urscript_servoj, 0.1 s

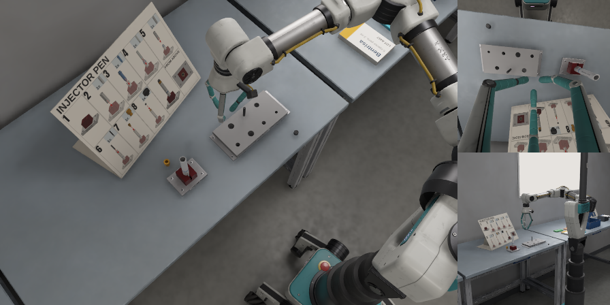R joints 102 28 -100 102 99 -82 12, 582 -43 175, 1 3 -100, 50 87 3, 27, tips 0 -20 199, 17 10 199, -18 10 199. Torso joints 399. Base. Camera 189 381 1208, 27 -30 -92, -75 -67 0
servoj([1.7885, 0.4918, -1.7478, 1.7799, 1.7207, -1.4252, 0.2159])
rq_move(215)
set_thumb([0.000, -0.020, 0.199])
set_index([0.017, 0.010, 0.199])
set_middle([-0.018, 0.010, 0.199])
set_torso([0.399])
set_base([0.000, 0.000, 0.0000])

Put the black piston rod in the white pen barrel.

servoj([1.7573, 0.6062, -1.8119, 1.8242, 1.6672, -1.3853, 0.1447])
set_thumb([0.000, -0.019, 0.199])
set_middle([-0.017, 0.011, 0.199])
set_base([0.000, 0.000, -0.0002])
